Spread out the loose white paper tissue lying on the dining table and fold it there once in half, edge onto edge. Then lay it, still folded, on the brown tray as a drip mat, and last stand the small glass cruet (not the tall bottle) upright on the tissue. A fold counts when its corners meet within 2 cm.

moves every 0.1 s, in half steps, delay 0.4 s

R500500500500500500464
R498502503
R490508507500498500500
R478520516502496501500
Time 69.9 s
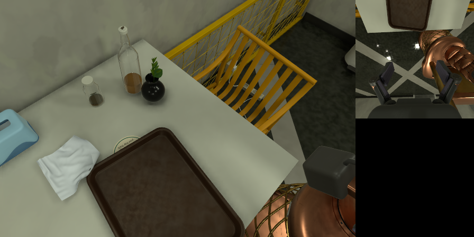C559 R541569248500600500571500570096e597512261

R464534526502492504500
R453544535502490504500
R446554540502490504500
R444560541502490504500
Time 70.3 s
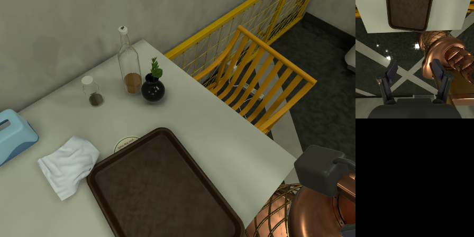C559 R540570249500600500571500571077e596512261

R441560541504488505500
R441558541505488506500
R441558541503488507500
R442560542503488507500
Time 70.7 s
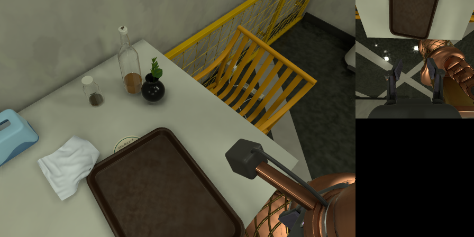C559 R530581256498600501566500575060e590515264

R442564542503488507500
R442562542504488505500
R440558543504488508500
R437558543504488508500
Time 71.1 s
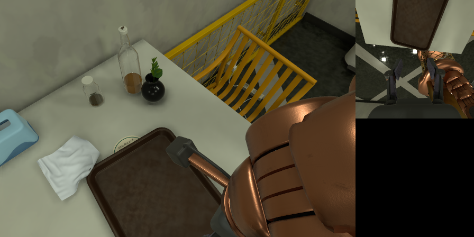C559 R517593264495600503559501581060e579520267

R437558543503488507500
R442556540504488505500
R449548537503490507500
R460540528503492507500
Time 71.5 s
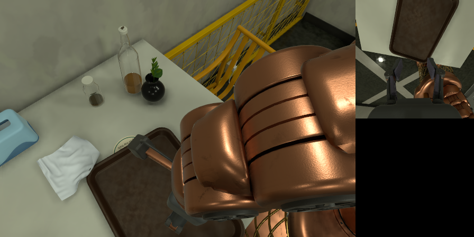C559 R504606273492600505552500586060e568527272

R474526519502494504500
R487512508
hold
hold
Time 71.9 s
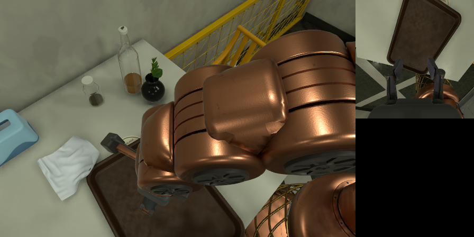C559 R493617281489599505545500589060e557535276

R498500499500500503480
R493504503
R486510509502498501500
R472524519502494501500
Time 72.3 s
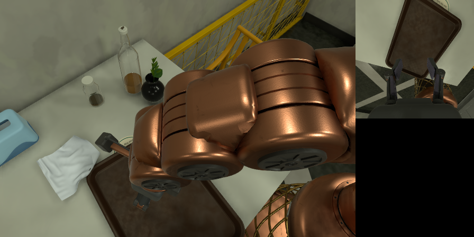C559 R490620283488599506543500590060e554537278

R458536524500492503500
R448546531501492506500
R444548536501492506500
R442548540503492507500
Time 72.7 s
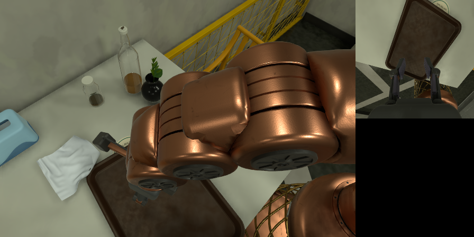C559 R488621284487599506542500591041e553538278

R439548540503492507500
R443544538501492508500
R443546538501492508500
R442544537501492508500
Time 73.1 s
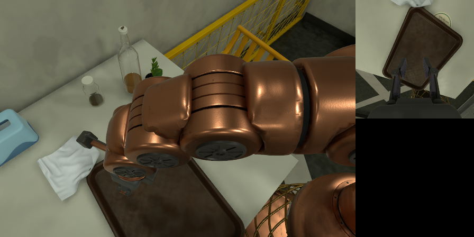C559 R477631290485599506537500593040e543545282

R442546537503492507500
R442550540503492507500
R441546541504492508500
R446546537503492507500
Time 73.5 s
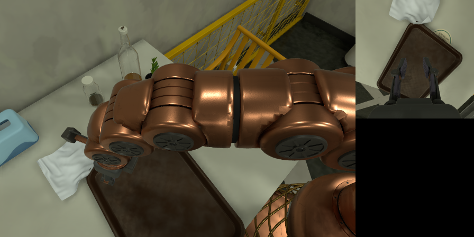C559 R464640298480598506531501595040e533556288

R451540531501492508500
R465532524501494506500
R477518515502496504500
R489510505
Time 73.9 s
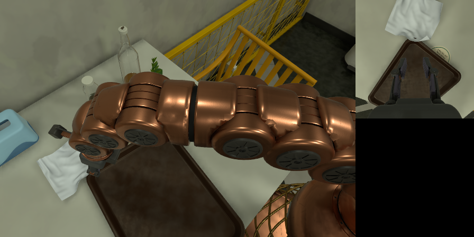C559 R451650306477597506525500597040e523568293

R497504500500500503500
hold
hold
hold
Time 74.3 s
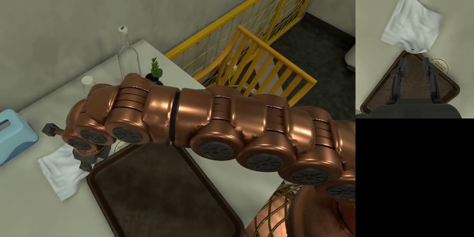C559 R445656310474596506522500598040e517578296

R495504514500506503506
R486510529502514504500
R479520546504522505500
R476526554503526507500e483544510
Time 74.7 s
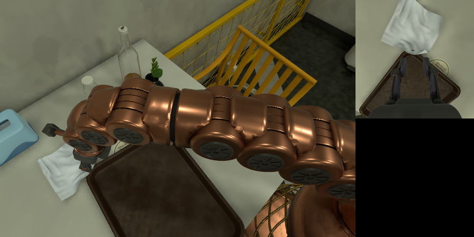C559 R444656310473596506522500598040e518578296

R475534556503530510500
R476544547505530511500
R478548538504520508500
R479550529502510504500
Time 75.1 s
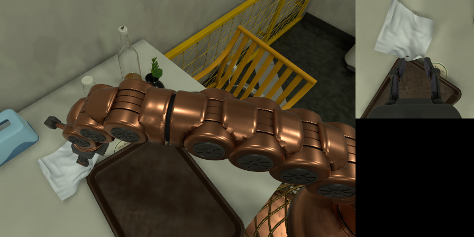C559 R441659317472595510533499594046e516582297

R484548523
R489538515
R495520506
R499506502
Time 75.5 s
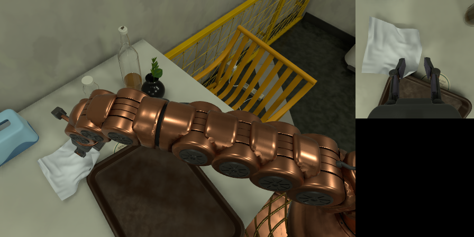C559 R436668326469594517548500588046e512593299

hold
hold
hold
hold
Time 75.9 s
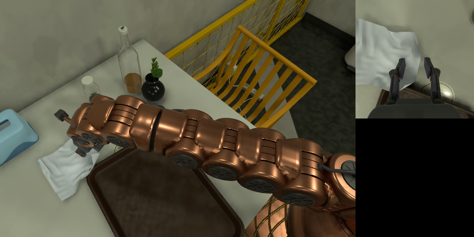C559 R434674329469594517549500587046e509602301

hold
R500508503
R500516503
R500520503
R500516503
R500512503
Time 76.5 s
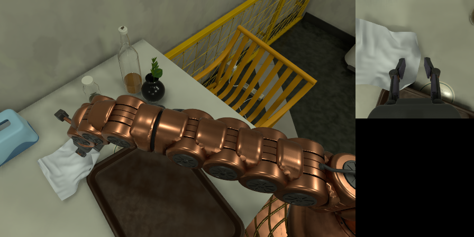C559 R434674329469593517549500587046e509602301

R502514504
hold
hold
hold
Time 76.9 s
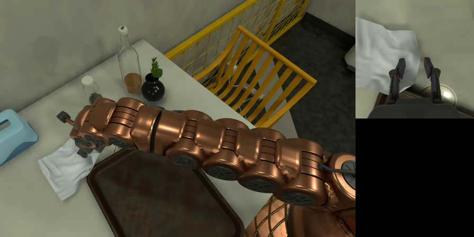C559 R434677329469593517549501587046e509603301

hold
R500516503
hold
hold
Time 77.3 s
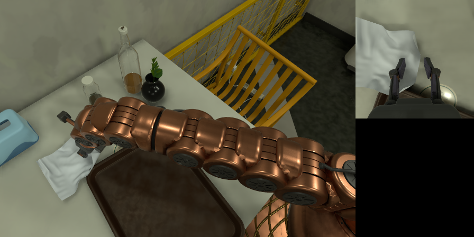C559 R434677329468593517549501587046e509603301

hold
hold
R500510503501500498489
R500506503
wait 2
R500508503
hold
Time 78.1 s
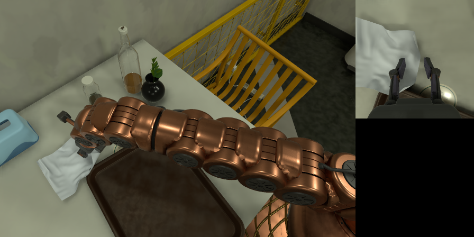C559 R434677329468593517549501587045e509603302

hold
hold
hold
R500508503503500500490
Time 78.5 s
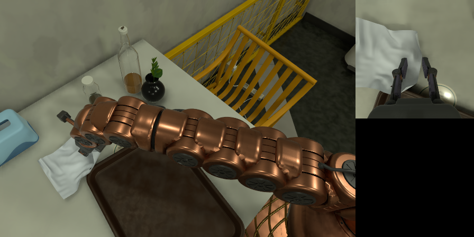C559 R434677329468593517549501587036e509603302

R500508503503500500490
R500508503501500498490
R502508501501500498490
hold
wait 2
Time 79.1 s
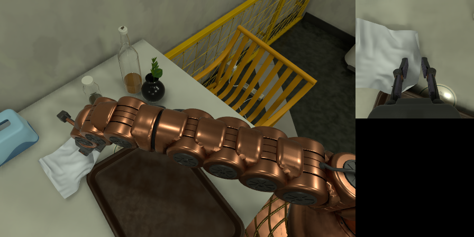C559 R434677329468593517549501587029e509603302

hold
hold
hold
R500510503501500498490
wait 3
R502508501501502498497
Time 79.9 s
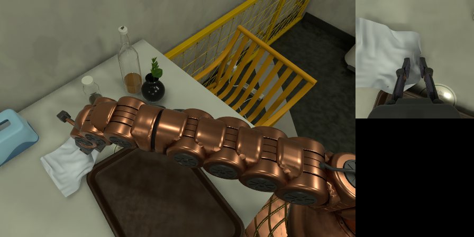C559 R434677329468593517549501587023e509603301

hold
hold
hold
hold
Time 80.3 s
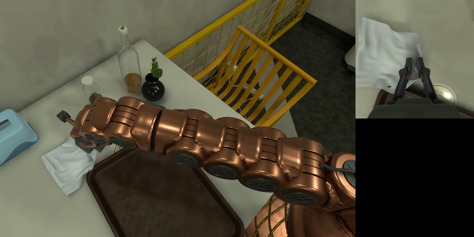C559 R434677329468593517549501587012e509603301

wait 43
R500508503500500500495
R500508503500500500495
R502508501501500498495
R502508501
hold
hold
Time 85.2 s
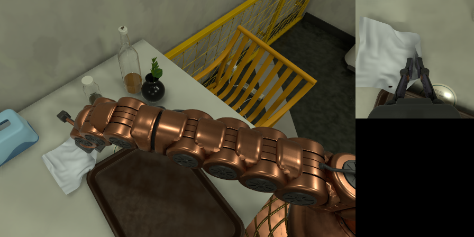C559 R434677329468593517550501587008e509603301

hold
hold
hold
hold
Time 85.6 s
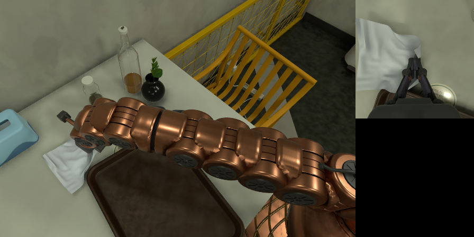C559 R434677329468593518550500587002e509603301

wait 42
R500500500
R500492500
R499476502
R499460502500498500500
R501448498
R505440496498496496500
R514436495497492493500
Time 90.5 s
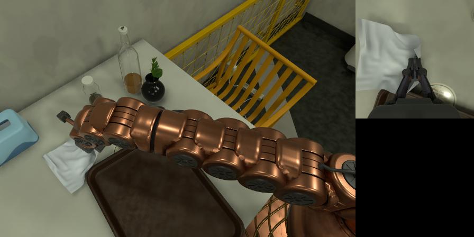C559 R434677329469593518550500587002e509603301

R524438495496490492500
R535438493494490491500
R540438492495488489500
R544442490495488489500
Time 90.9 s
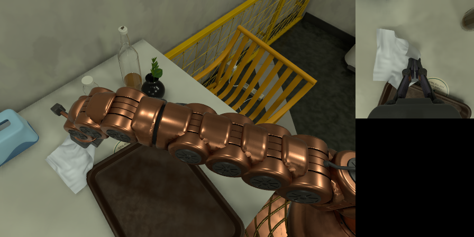C559 R434666329469594517548500588002e510597301

R547450492495488489500
R549456493495488489500
R551468495495486489500
R552470496497486490500
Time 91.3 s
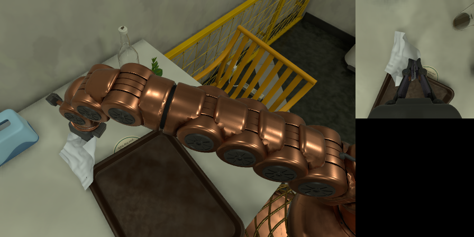C559 R441652327473595512541500591002e514585303

R559470500497484488500
R564474504497484488500
R567472506497484488500
R570480506497484488500
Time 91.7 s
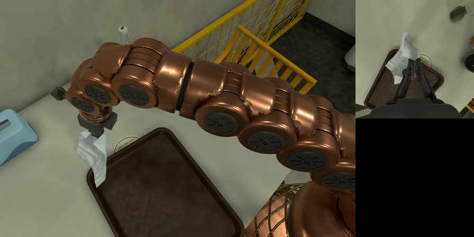C559 R451643326478597508532500595002e521572304

R569482507497486490500
R566488508497488490500
R554494507497488490500
R538498505499492492500
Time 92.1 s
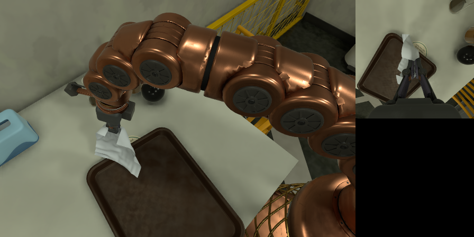C559 R464637326484599504521499598002e529562307

R524502505499496494500
R510502503
hold
hold
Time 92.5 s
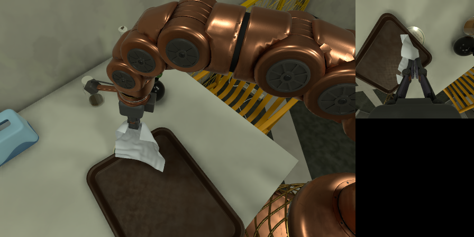C559 R477634328489599501512500599002e538554309

hold
hold
hold
hold
